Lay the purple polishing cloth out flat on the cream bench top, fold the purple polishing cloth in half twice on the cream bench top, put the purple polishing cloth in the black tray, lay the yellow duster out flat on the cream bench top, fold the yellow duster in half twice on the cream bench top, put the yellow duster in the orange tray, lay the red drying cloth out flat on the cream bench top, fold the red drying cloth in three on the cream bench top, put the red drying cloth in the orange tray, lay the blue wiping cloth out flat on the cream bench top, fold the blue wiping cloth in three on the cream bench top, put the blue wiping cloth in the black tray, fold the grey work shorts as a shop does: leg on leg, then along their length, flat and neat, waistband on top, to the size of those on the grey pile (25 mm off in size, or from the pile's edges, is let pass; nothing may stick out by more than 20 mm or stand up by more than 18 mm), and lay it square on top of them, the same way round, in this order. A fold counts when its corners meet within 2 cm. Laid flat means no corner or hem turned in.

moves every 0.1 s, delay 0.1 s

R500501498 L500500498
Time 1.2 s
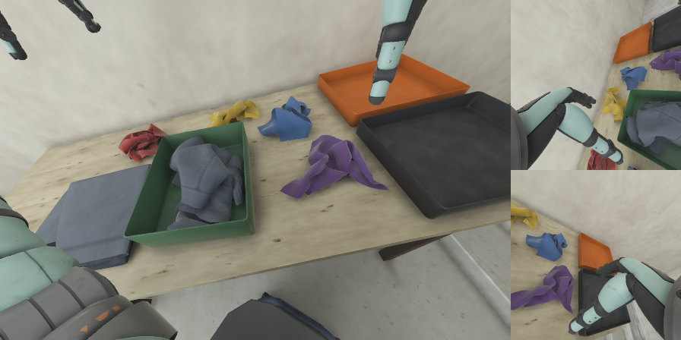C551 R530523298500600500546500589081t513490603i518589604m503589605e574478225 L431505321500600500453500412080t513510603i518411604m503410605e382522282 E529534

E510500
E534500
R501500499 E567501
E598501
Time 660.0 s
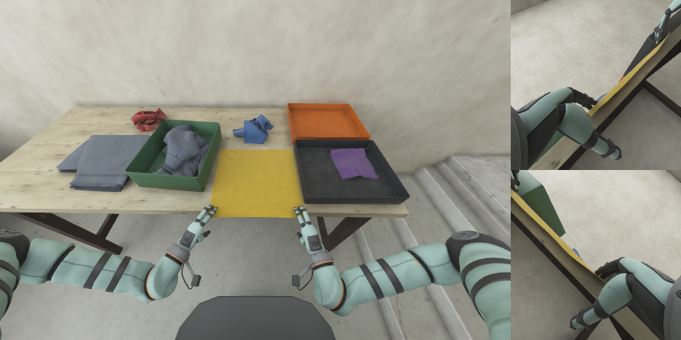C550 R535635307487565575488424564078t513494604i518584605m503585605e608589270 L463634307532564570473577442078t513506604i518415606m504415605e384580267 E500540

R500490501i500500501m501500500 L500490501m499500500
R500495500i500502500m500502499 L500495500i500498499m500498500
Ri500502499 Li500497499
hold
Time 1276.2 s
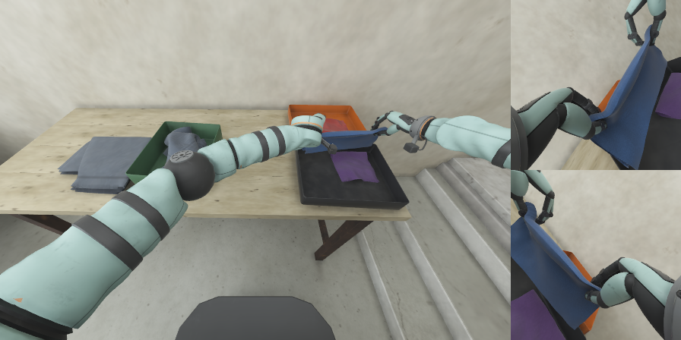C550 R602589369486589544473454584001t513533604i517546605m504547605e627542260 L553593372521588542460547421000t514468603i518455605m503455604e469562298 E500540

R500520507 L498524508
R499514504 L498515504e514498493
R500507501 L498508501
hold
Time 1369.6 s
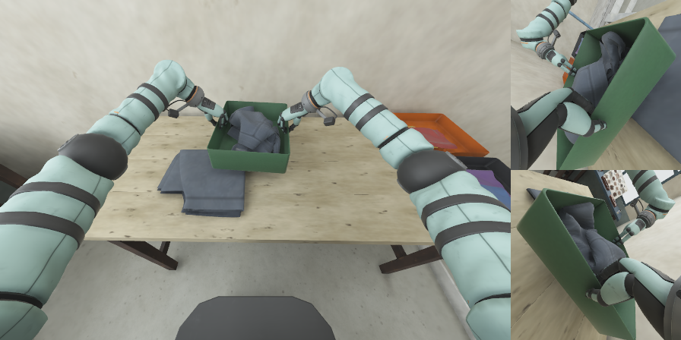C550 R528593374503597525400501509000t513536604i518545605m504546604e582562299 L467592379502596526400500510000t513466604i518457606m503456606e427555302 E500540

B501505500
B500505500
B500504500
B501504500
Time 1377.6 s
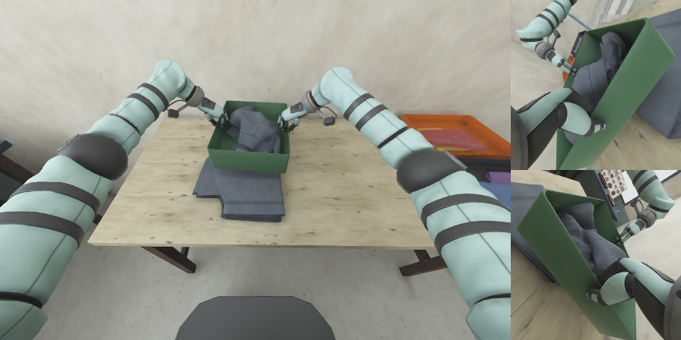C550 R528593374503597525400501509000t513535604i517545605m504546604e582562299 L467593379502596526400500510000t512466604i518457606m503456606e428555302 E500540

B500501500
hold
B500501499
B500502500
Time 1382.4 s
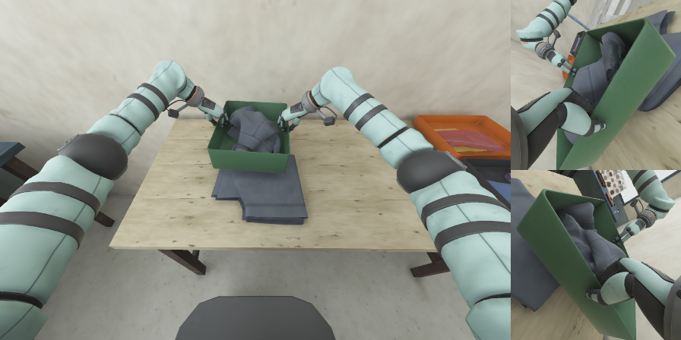C550 R528593374503597525400501509000t513535604i517545605m504546604e581562299 L467592379502596526400500510000t512466604i518457606m503456606e427555302 E500540

B501508499
B500507500
B500506500
hold
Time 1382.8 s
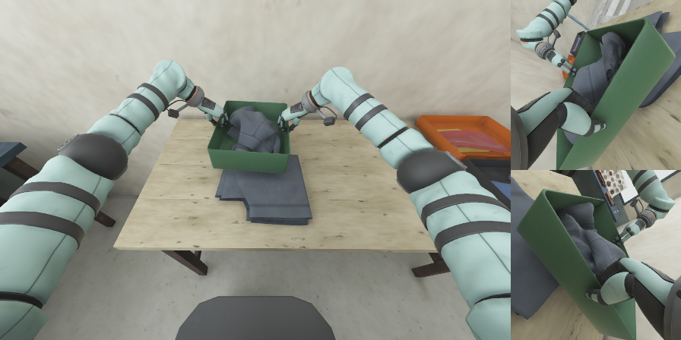C550 R528593374503597525400501509000t513535604i517545605m504546604e582562299 L467593379502596526400500510000t512466604i518457606m503456606e427555302 E500540

hold
hold
B500501500
hold
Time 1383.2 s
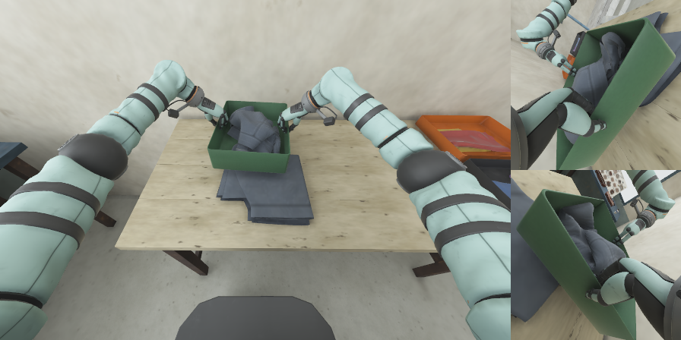C550 R528593374503597525400501509000t513535604i517545605m504546604e582562299 L467593379502596526400500510000t512466604i518457606m503456606e427555302 E500540

B501501500
B501502500
B500503500
B500503500
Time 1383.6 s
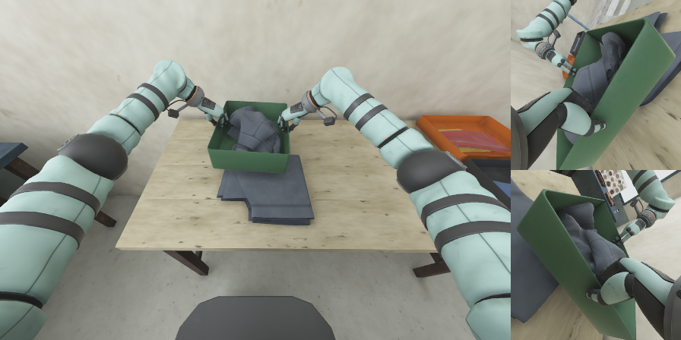C550 R528593374503597525400501509000t513535604i517545605m504546604e581562299 L467592379502596526400500510000t512466604i518457606m503456606e427555302 E500540

B500503500
B500503500
B501503500
B501503500
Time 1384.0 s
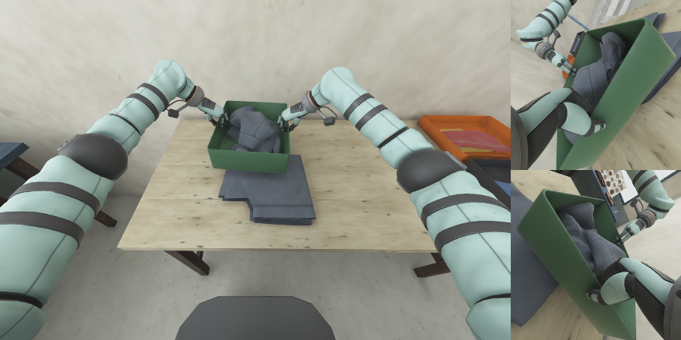C550 R528593374503597525400501509000t513535604i517545605m504546604e581562299 L467592379502596526400500510000t512466604i518457606m503456606e427555302 E500540

B500504500
B500504500
B501504500
B501505500
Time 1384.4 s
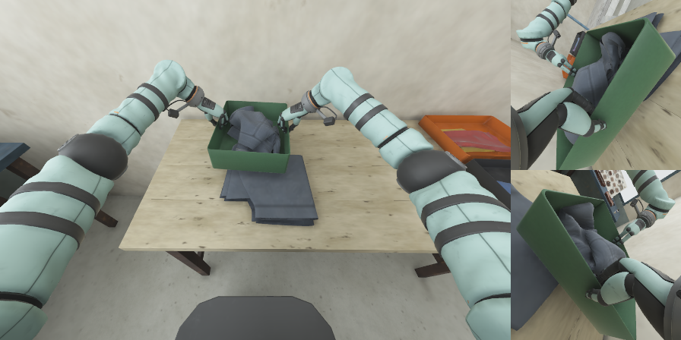C550 R528593374503597525400501509000t513535604i517545605m504546604e582562299 L467592379502596526400500510000t512466604i518457606m503456606e427555302 E500540

B501505500
B501505500
Rt503524488i499480489m500494497 B500505500
B500505500
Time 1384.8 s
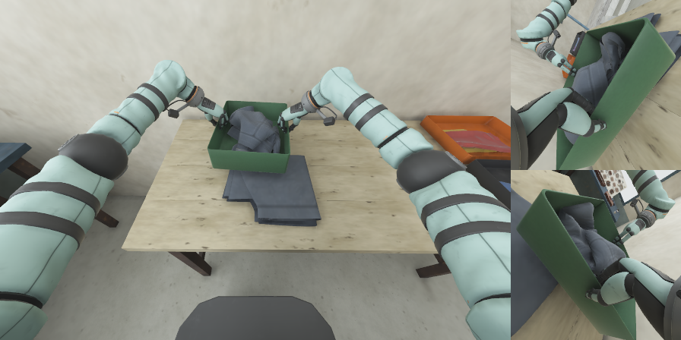C550 R528593374503597525400501509000t513535604i517545605m504546604e582562299 L467593379502596526400500510000t512466604i518457606m503456606e427555302 E500540

B501505500
B501505500
B500505500
B500505500
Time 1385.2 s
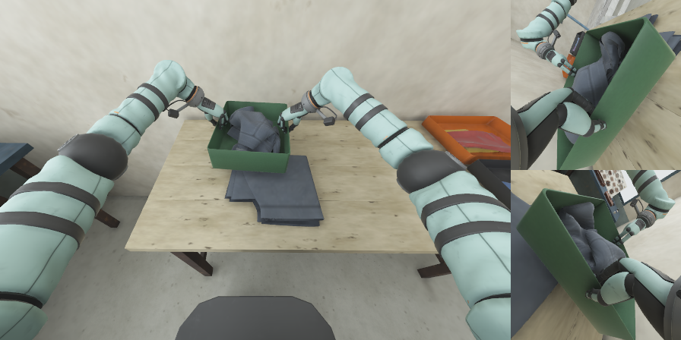C550 R528593374503597525400501509000t513535604i518545605m503546604e582562299 L467593379502596526400500510000t512466604i518457606m503456606e427555302 E500540

B501506500
B501506500
B501505500
B501505500
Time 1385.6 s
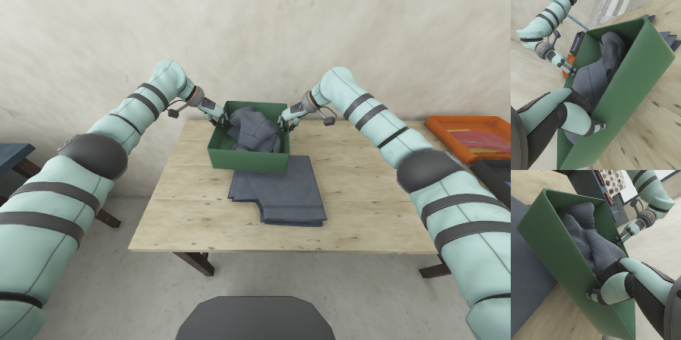C550 R528593374503597525400501509000t513535604i518545605m503546604e582562299 L467592379502596526400500510000t512466604i518457606m503456606e427555302 E500540

Lt504474486m501507497 B501505499
B500505499
B500505500
B501504500
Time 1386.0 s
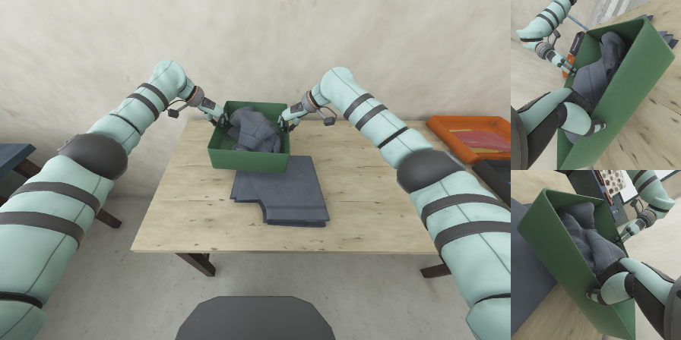C550 R528593374503597525400501509000t513535604i518545605m503546604e582562299 L467593379502596526400500510000t513466604i518457606m503456606e427555302 E500540

B501504500
B500504500
B500504500
B501504500
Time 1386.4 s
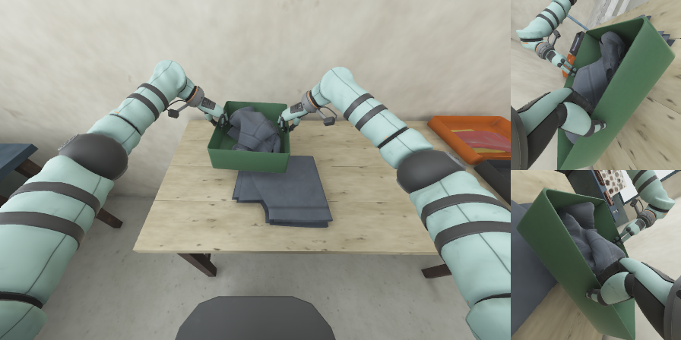C550 R528593374503597525400501509000t513535604i518545605m503546604e582562299 L467593379502596526400500510000t513466604i518457606m503456606e427555302 E500540

B501503500
B500503500
B500503500
B500502500
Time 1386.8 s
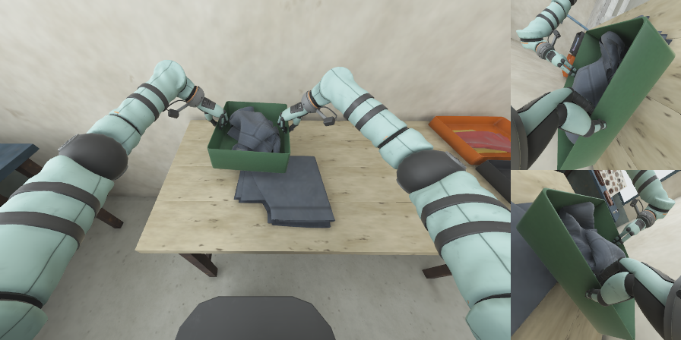C550 R528593374503597525400501509000t513535604i518545605m503546604e581562299 L467593379502596526400500510000t513466604i518457606m503456606e427555302 E500540

B500502500
hold
B500502500
Lt503474487m500508496
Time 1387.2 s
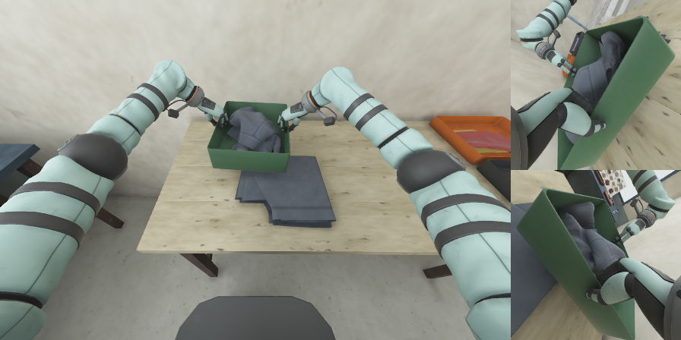C550 R528593374503597525400501509000t513535604i518545605m503546604e582562299 L467593379502596526400500510000t513466604i518457606m503456606e427555302 E500540

hold
hold
Lm502506497 B501501500
B501503500
